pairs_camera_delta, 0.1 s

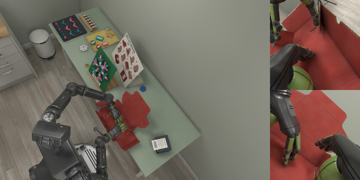R -128 311 1546, 27 15 95, 70 -71 -8, 96, tips 16 -7 123, 21 106 124, 4 106 126, -13 107 122, -28 105 102. L -176 246 1645, -8 48 87, -55 -75 36, 96, tips 16 9 124, 21 -105 125, 4 -106 125, -12 -107 122, -28 -103 103. Base. Camera 2444, 10 -47 -88

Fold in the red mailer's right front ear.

R: position x=+1 y=+0 z=+0 thumb thumb_x=+0 thumb_y=-1 thumb_z=+0 index index_x=+0 index_y=-1 index_z=+0 middle middle_x=+0 middle_y=+0 middle_z=+0 ring ring_x=+0 ring_y=-1 ring_z=+0 little little_x=+0 little_y=+0 little_z=+0 | L: position x=-4 y=+3 z=+10 rotation rx=+1.4 ry=-1.5 rz=+0.8 thumb thumb_x=-1 thumb_y=+3 thumb_z=-2 index index_x=+0 index_y=-2 index_z=+0 middle middle_x=-1 middle_y=+7 middle_z=+2 ring ring_x=+0 ring_y=+1 ring_z=+0 little little_x=+0 little_y=-1 little_z=-1
